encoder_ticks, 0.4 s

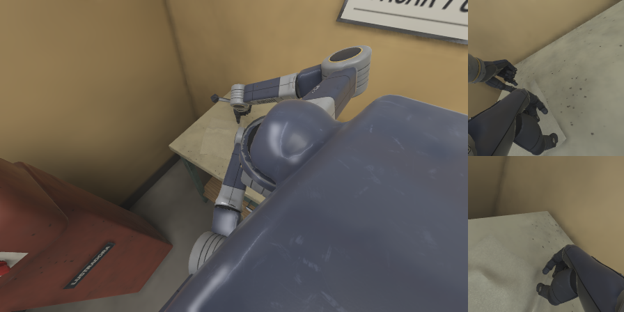R joints 92 95 -118 97 49 -56 93, 376 -574 919, 0 0 -100, 40 -92 0, 9, tips 15 30 125, 15 65 125, 6 44 74, -10 40 66, -22 39 59. L joints -84 62 22 33 -23 -56 7, 231 -442 907, 0 -1 -100, -40 92 0, 25, tips 15 -19 125, 15 -75 125, 6 -44 75, -10 -40 66, -22 -39 60. Torso joints 613. Camera 71 -64 1463, 31 -47 -83, -84 -55 0
3093,3128,711,3149,2604,1408,3105,9,15,30,125,15,65,125,6,44,74,-10,40,66,-22,39,59,1092,2756,2302,2428,1782,1407,2124,25,15,-19,125,15,-75,125,6,-44,75,-10,-40,66,-22,-39,60,613

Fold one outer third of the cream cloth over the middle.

3141,3129,702,3170,2587,1434,3087,26,15,19,124,15,75,125,6,44,74,-10,40,66,-21,39,59,1091,2746,2295,2423,1760,1422,2164,26,15,-19,125,15,-75,125,6,-44,75,-10,-40,66,-21,-39,60,613
